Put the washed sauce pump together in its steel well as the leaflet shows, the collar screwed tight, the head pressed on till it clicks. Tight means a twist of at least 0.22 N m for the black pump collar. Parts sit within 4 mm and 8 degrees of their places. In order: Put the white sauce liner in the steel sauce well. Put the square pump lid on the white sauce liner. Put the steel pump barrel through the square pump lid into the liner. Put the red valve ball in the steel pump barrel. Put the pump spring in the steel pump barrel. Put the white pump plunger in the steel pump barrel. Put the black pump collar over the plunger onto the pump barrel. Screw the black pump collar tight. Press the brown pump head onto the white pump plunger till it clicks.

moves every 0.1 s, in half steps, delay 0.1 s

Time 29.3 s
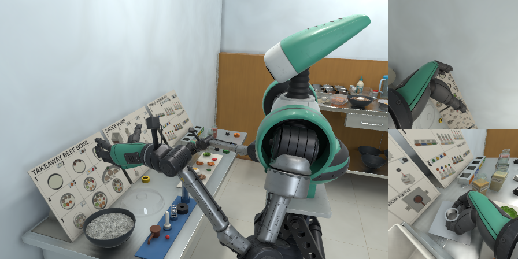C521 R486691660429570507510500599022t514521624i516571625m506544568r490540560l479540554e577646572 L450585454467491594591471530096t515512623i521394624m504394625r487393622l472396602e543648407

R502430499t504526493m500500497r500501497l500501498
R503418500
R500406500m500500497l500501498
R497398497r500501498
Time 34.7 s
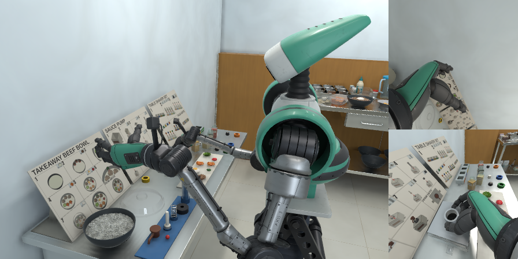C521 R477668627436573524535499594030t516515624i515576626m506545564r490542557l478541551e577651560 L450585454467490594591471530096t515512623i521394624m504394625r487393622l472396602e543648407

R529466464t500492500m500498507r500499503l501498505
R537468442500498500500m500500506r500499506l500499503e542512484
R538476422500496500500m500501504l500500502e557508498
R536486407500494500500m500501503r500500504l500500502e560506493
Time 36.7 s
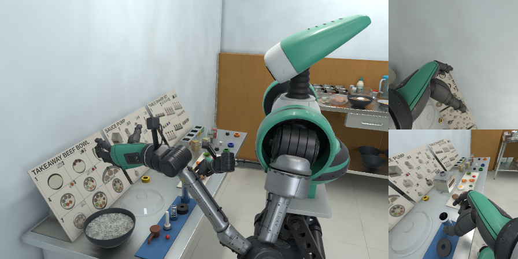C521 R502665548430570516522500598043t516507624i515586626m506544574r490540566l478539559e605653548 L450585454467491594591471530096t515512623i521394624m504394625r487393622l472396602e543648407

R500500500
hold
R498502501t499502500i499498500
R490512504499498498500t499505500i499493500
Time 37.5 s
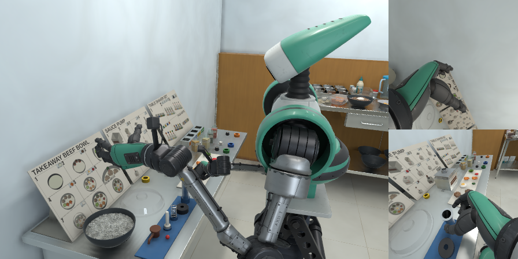C521 R497671549430570515521500598033t515513624i515578626m506544574r490540566l478539559e603654547 L450585454467490594591471530096t515512623i521394624m504394625r487393622l472396602e543648407

R481522503t500504500
R489512502t501504500i501495499r500500499
R496504501t500502500i500500499r501500500
Ri500501500r500500501
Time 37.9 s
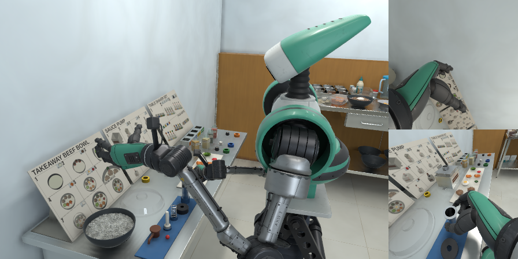C521 R494674550430570515521500598027t515517624i515574625m506544574r490540566l478539559e601654547 L450585454467490594591471530096t515512623i521394624m504394625r487393622l472396602e543648407

Rr500500501
Rt500502500i500498500
Rt500505500i500495500r500500499
Rt500505500i500495500
Rt500505500i500495500
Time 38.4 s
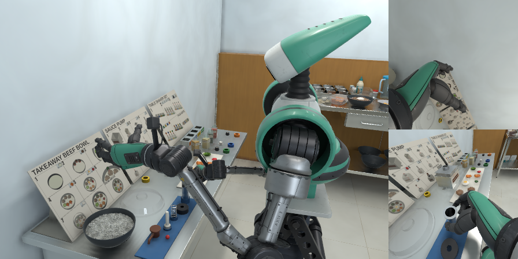C521 R494674550430570515521500598025t515519624i515574625m506544574r490540566l479539559e601654547 L450585454467490594591471530096t515512623i521394624m504394625r487393622l472396602e543648407

Rt500504500i500495500
Rt500504500i500495500
Rt500504500i500495500
R500500500t500500499i500497500
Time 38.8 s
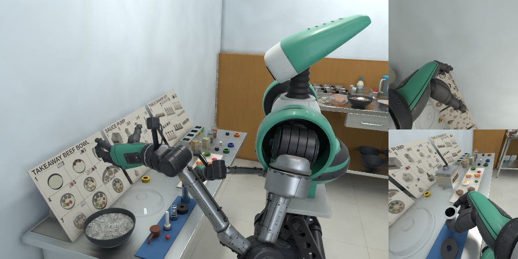C521 R494674550430570515521500598017t515524625i515568626m506544574r490540566l479539559e601654547 L450585454467490594591471530096t515512623i521394624m504394625r487393622l472396602e543648407

Rt500504499i500496499
Rt501509498i501492498m500500497r500500498l500501498
Rt501513498i501489497r500500497l501500497
Rm500500497r500500497l501501497
Ri502489497m500500497r500500497l501501498
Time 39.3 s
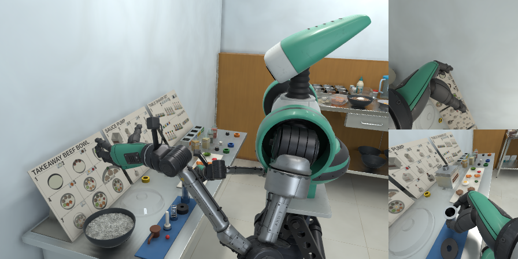C521 R494674550430570515521500598015t515526624i515567625m507544571r490540564l479539557e601654547 L450585454467490594591471530096t515512623i521394624m504394625r487393622l472396602e543648407

Rm500500497r500500497l500500498
Rm500500497r500500497l500500498
R500496500
R500476500m500500497r500501497l500501498
R500454503
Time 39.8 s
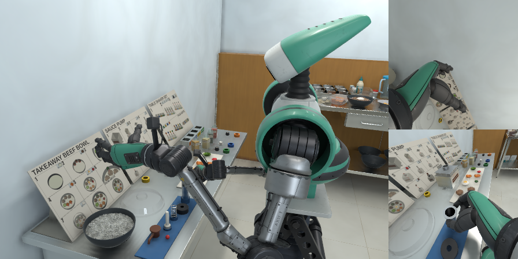C521 R494674550431570515521500598015t515526625i516566625m507544567r490540560l479540554e601654547 L450585454467490594591471530096t515512623i521394624m504394625r487393622l472396602e543648407

R498440513t501512497i501489497m500500497l500501498e487500509
R492436528m500501497r499501498l500501498
R486440557
R482446582500502500500
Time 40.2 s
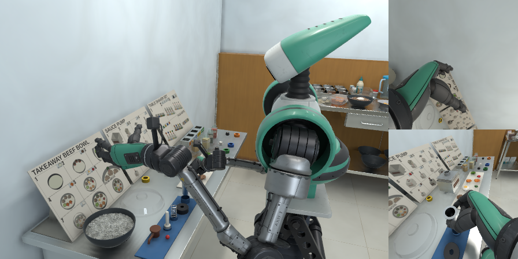C521 R493662554430570514521500598015t515526624i515566625m507545563r490541557l478541551e597654549 L450585454467490594591471530096t515512623i521394624m504394625r487393622l472396602e543648407

R476454598r500502499e479496540
R476460600501502502500e477494544
R476462600501502502500e477492541
R476462600e475490538
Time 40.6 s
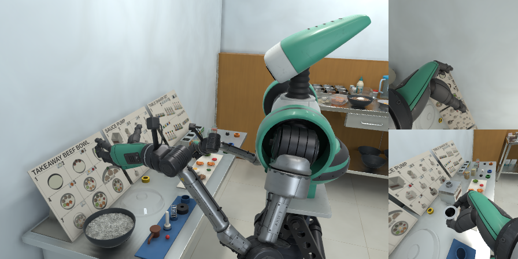C521 R489654571430570515521500598015t514526624i515566625m507545563r490543556l478542551e594653556 L450585454467490594591471530096t515512623i521394624m504394625r487393622l472396602e543648407

R476462600500502500500e473488539
R478464602e472486541
R478462602501502502500e470484539
R478464602501504502500e468482539
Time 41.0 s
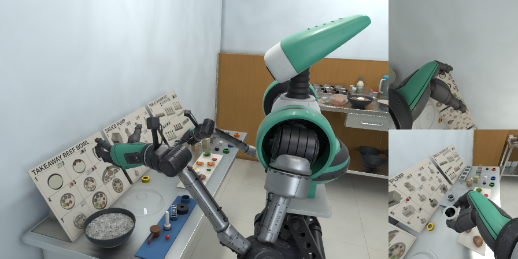C521 R484646595431570516522500597015t514526624i515566625m507545563r490543556l478542551e587650566 L450585454467490594591471530096t515512623i521394624m504394625r487393622l472396602e543648407

R478464602e466480540
R478468599500502500500e466478540
R478476596e471478536
R480490587500502500500e478478530
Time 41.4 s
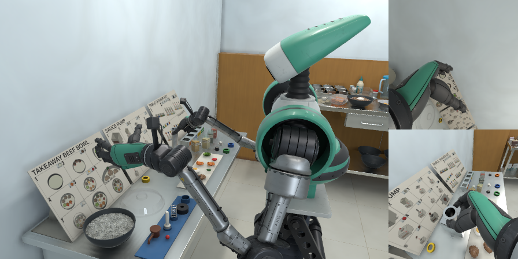C521 R479639613431570517524500597015t514526624i515566625m507545563r490543556l478542551e582647572 L450585454467490594591471530096t515512623i521394624m504394625r487393622l472396602e543648407

R488506559
R494520529
R499518511
hold
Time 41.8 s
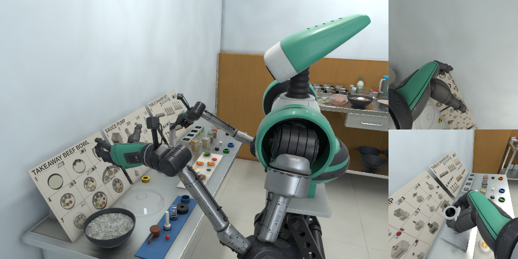C521 R476641627431570517524501597015t514526624i515566625m507545563r490543556l478542551e579644576 L450585454467491594591471530096t515512623i521394624m504394625r487393622l472396602e543647407

hold
hold
hold
hold
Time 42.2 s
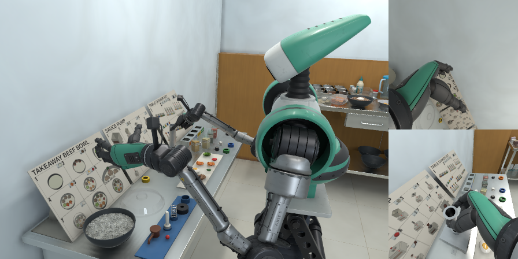C521 R476641627431570517524500597015t514526624i515566625m507545563r490543556l478542551e579644576 L450585454467490594591471530096t515512623i521394624m504394625r487393622l472396602e543647407

R502502499
R502506499
R503510497t503512497
R502510499
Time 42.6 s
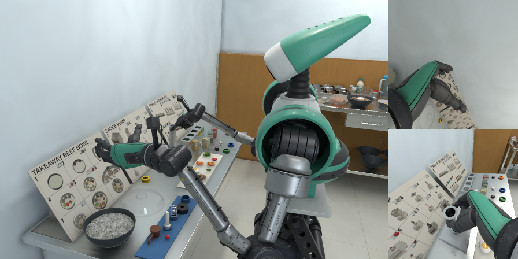C521 R476642627431570517524500597015t514526624i515566625m507545563r490543556l478542551e579644576 L450585454467490594591471530096t515512623i521394624m504394625r487393622l472396602e543647407

R502510499
R500510500
R500510500
R502508499
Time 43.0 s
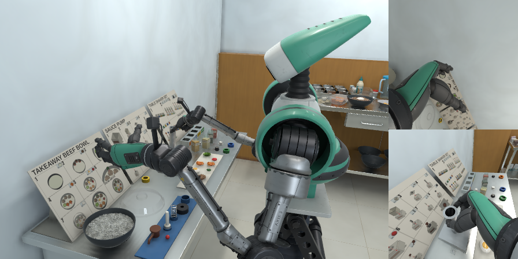C521 R476645627431570517524500597015t516526624i515567625m507545563r490543556l478542551e580645575 L450585454467490594591471530096t515512623i521394624m504394625r487393622l472396602e543647407

R502506499
hold
hold
R500502500
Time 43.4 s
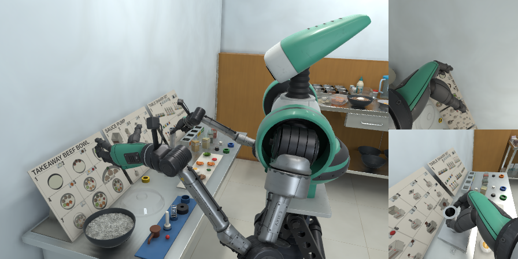C521 R477646627431570517524500597015t516526624i515567625m507545563r490543556l478542551e580645575 L450585454467490594591471530096t515512623i521394624m504394625r487393622l472396602e543647407

R500522500t500511497
R500546500
R499564498e515510490
R499568498e515508490
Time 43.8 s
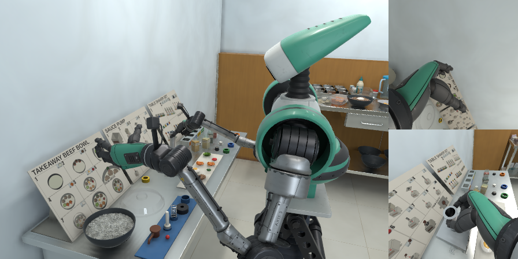C521 R476652627431570517524500597015t515526624i515566625m507545563r490543556l478542551e581646573 L450585454467490594591471530096t515512623i521394624m504394625r487393622l472396602e543647407

R500560500e512508489
R500546500e508506491
R502528499e506504495
hold
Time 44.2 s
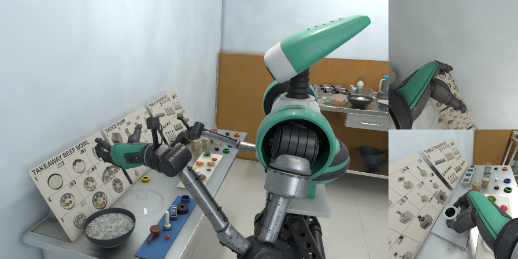C521 R476664627431570517524500597015t515526624i515566625m507545563r490543556l478542551e584648571 L450585454467490594591471530096t515512623i521394624m504394625r487393622l472396602e543648407

hold
hold
R500500500t502509498i501492498
R500502500t500503499i500497499
Rt500499500i500501500
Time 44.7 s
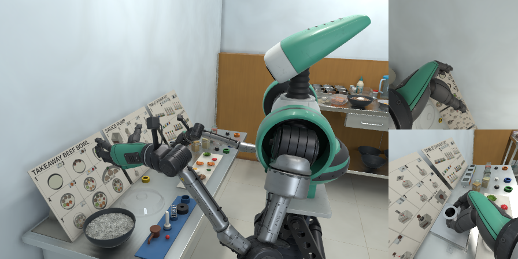C521 R476665627431570517525500597016t515525624i515567625m507545563r490543556l478542551e584648571 L450585454467491594591471530096t515512623i521394624m504394625r487393622l472396602e543648407

R500500500t500499500i500501500
R500500500t500498500i500502500
R503498497t500498500i500502500
R513478494t501495500i501505500m500499502r500499501l500499501
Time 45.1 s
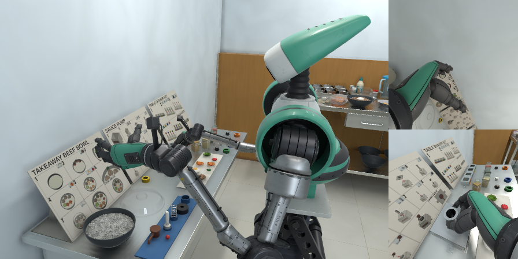C521 R476666627431570517524500597020t514523624i515570625m507545563r490543556l478542551e584648571 L450585454467490594591471530096t515512623i521394624m504394625r487393622l472396602e543648406

R525460486t501489500i501511500m500499506r500499502
R531458462500496500500t502489499i501512499m500498507r500498506l501498505
R530474434500492500500t501494500i500506500m500499507r500499504l501499504
R524492410499490498500t500499500m500500505r500497504l501498504e540510479
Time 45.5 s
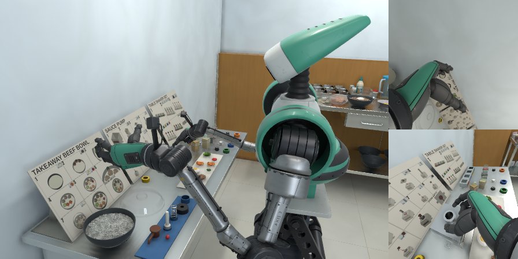C521 R482658619430570516522500598037t515511624i515583625m507543570r490541561l479540555e590649569 L450585454467490594591471529096t515512623i521394624m504394625r487393622l472396602e543648407

R518504394500488497500t500502500i500498500m500501504r500499505l500499504e539510474
R513510387500486497500l500500504e535510470
R513514387499486498500t500501500e531510465
R513514387499486498500e528510465
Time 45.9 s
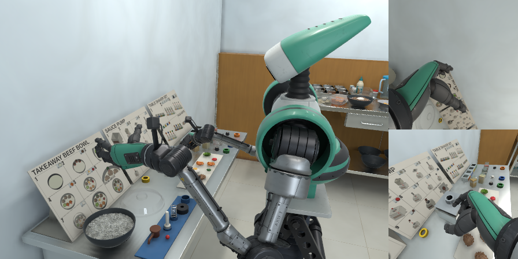C521 R485659597430571509513500599035t515513624i515581625m507544574r490540565l478539559e597651563 L450585454467490594591471530096t515512623i521394624m504394625r487393622l472396602e543648407

R513514387500486497500r500500501e524508466
R512514389500486497500e522508467
R512514389499486498500e519506467
R512514389499486498500e516506467
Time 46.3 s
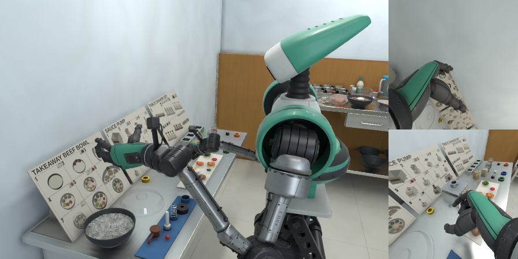C521 R488662573430572503504500600035t515513624i515581625m507544574r490540566l478539560e601653556 L450585454467490594591471530096t515512623i521394624m504394625r487393622l472396602e543648407

R512512389499486498500e514504467
R512512389499486498500e511504467
R512514389500486497500e508504467
R512516389500486497500e498504483
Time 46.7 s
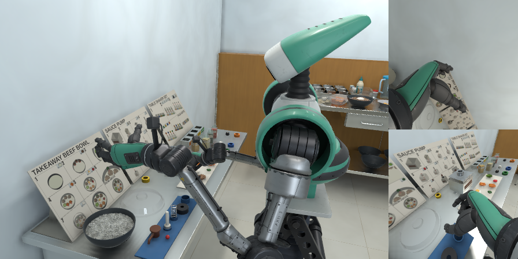C521 R490665550432573496494500600035t515513624i515581625m507544574r490540566l478539560e604654549 L450585454467490594591471530096t515512623i521394624m504394625r487393622l472396602e543648407

R512516389499486498500e489502496
R510518390500486500500e479504503
R506520391502486499500e469504501
R503524391500486497500e456504501
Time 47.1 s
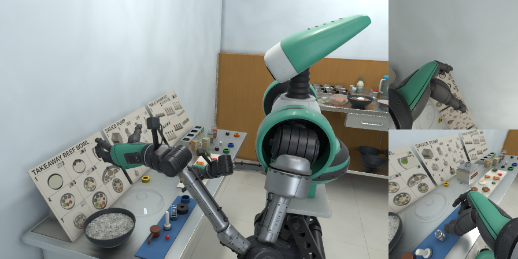C521 R492669527433573490485500599035t515513624i515581625m507544574r490540566l478539560e599654548 L450585454467490594591471530096t515512623i521394624m504394625r487393622l472396602e543648407

R500526394499486498500e460504485
R496534395499486498500e470506465
R490542397500484497500e472506453
R479550406500486497500e468502454
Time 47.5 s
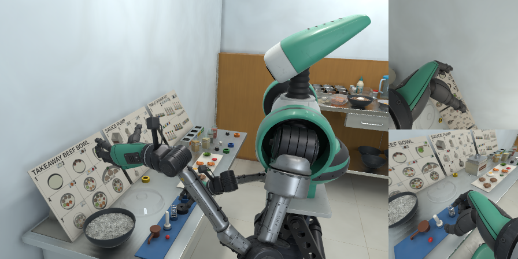C521 R491676504435574484476500597035t515513624i515581625m507544574r490540566l478539560e592655542 L450585454467490594591471530096t515512623i521394624m504394625r487393622l472396602e543648407

R471560419499486498500
R468556445
R471548470
R482526489
